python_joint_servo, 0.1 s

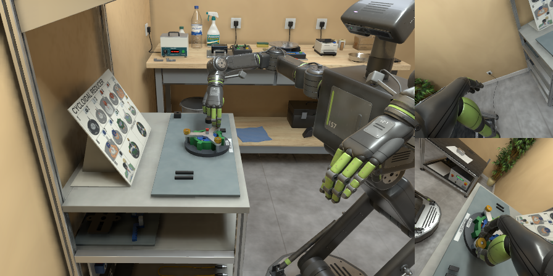R joints 85 96 -83 109 120 -69 -54, 352 -388 86, -1 0 -100, 46 89 -1, 18, tips 15 30 124, 23 63 125, 6 63 125, -10 43 56, -22 42 51. L joints 116 80 -72 130 -87 97 -130, 350 305 261, -1 0 -100, -100 -1 1, 96, tips 15 12 123, 21 -106 124, 4 -106 125, -13 -107 122, -28 -104 102. Torso joints 361. Base. Camera 781 691 618, -30 -83 -46, -94 34 1
right.servo_j([1.487, 1.667, -1.450, 1.907, 2.098, -1.200, -0.939])
right.gripper.move(0.018)
right.move_thumb(0.015, 0.030, 0.124)
right.move_index(0.023, 0.063, 0.125)
right.move_middle(0.006, 0.063, 0.125)
right.move_ring(-0.010, 0.043, 0.056)
right.move_little(-0.022, 0.042, 0.051)
left.servo_j([2.026, 1.396, -1.262, 2.262, -1.517, 1.691, -2.269])
left.gripper.move(0.096)
left.move_thumb(0.015, 0.012, 0.123)
left.move_index(0.021, -0.106, 0.124)
left.move_middle(0.004, -0.106, 0.125)
left.move_ring(-0.013, -0.107, 0.122)
left.move_little(-0.028, -0.104, 0.102)
torso.move(0.361)
base.move(0.000, 0.000, 0.000)

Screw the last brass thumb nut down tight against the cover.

right.servo_j([1.477, 1.702, -1.442, 1.954, 2.049, -1.133, -0.810])
right.gripper.move(0.004)
right.move_thumb(0.017, 0.042, 0.121)
right.move_index(0.022, 0.058, 0.124)
right.move_middle(0.006, 0.055, 0.123)
